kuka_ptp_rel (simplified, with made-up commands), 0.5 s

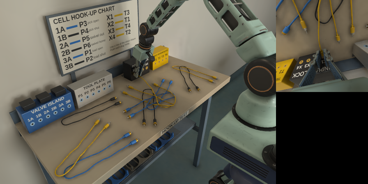R joints 14 48 6 86 -3 27 -8, 675 -96 56, 32 0 -95, 0 100 0, 13. Torso joints 413. Base. Camera -90 613 620, 61 -56 -55, -69 -72 -4

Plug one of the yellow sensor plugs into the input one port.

PTP_REL {A1 -0.33, A2 1.33, A3 -0.11, A4 -2.49, A5 -0.03, A6 1.24, A7 0.14}
GRIP(0.0)
